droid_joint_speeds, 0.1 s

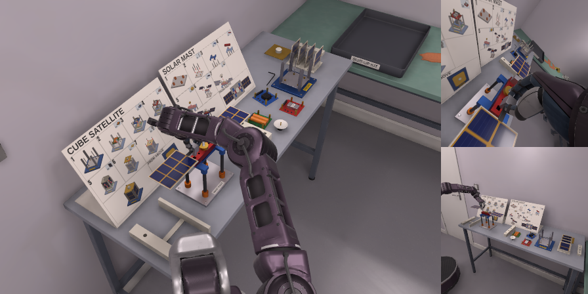R joints 107 22 -128 60 82 -76 99, 654 -238 225, 0 -1 -100, 50 -87 0, 15, tips 14 26 104, 20 53 105, 6 53 105, -9 36 47, -18 35 43. Torso joints 735. Base. Camera -156 75 1099, 63 -31 -71, -44 -90 0

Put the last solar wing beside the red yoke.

[-0.08, 0.00, 0.06, -0.09, 0.06, 0.05, -0.07, 1.00, 0.000, 0.000, 0.000, 0.000, 0.000, 0.000, 0.000, 0.000, 0.000, 0.000, 0.000, 0.000, 0.000, 0.000, 0.000, 0.000, 0.000, 0.000, 0.00]
